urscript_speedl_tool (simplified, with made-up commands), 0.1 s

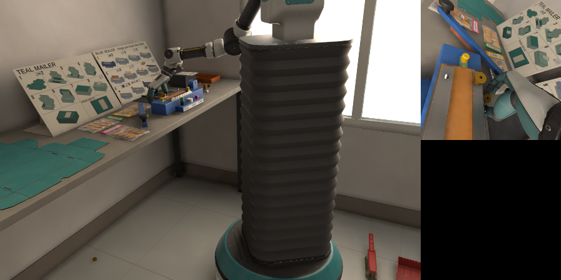R -273 473 1646, 0 100 0, -87 -1 -49, 38, tips 15 21 124, 24 73 125, 6 73 125, -10 40 66, -21 39 59. Base. Camera 1277, -2 38 92, 100 5 0

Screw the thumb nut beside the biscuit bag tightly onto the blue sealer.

speedl(in_tool([-0.006, -0.001, 0.027, 0.00, 0.00, 0.00]), a=5)
rq_move(155)
set_thumb([0.000, 0.000, 0.000])
set_index([0.000, 0.000, 0.000])
set_middle([0.000, 0.000, 0.000])
set_ring([0.000, 0.000, 0.000])
set_little([0.000, 0.000, 0.000])
set_base([0.000, 0.000, 0.00])
